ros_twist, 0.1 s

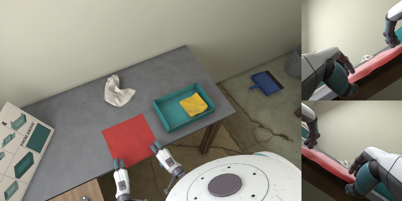R 514 -69 746, 76 3 -65, 64 3 76, 33, tips 21 29 153, 30 82 155, 6 83 155. L 533 126 744, 75 -18 -64, -63 15 -77, 34, tips 22 -29 153, 30 -82 155, 6 -86 154. Base. Camera 112 144 2007, 46 -24 -85, -51 -86 -4

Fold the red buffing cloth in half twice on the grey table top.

right_twist: {linear: {x: -0.014, y: 0.003, z: 0.002}, angular: {x: 0.00, y: 0.00, z: 0.00}}
right_gripper: {position: 0.024}
right_thumb: {thumb_x: 0.000, thumb_y: 0.019, thumb_z: 0.000}
right_index: {index_x: 0.000, index_y: -0.011, index_z: 0.000}
right_middle: {middle_x: 0.000, middle_y: -0.017, middle_z: 0.000}
left_twist: {linear: {x: -0.013, y: 0.000, z: 0.010}, angular: {x: 0.00, y: 0.00, z: 0.00}}
left_gripper: {position: 0.026}
left_thumb: {thumb_x: 0.000, thumb_y: -0.012, thumb_z: 0.000}
left_index: {index_x: 0.000, index_y: 0.015, index_z: 0.000}
left_middle: {middle_x: 0.000, middle_y: 0.011, middle_z: 0.000}
cmd_vel: {linear: {x: 0.000, y: 0.000}, angular: {z: 0.00}}
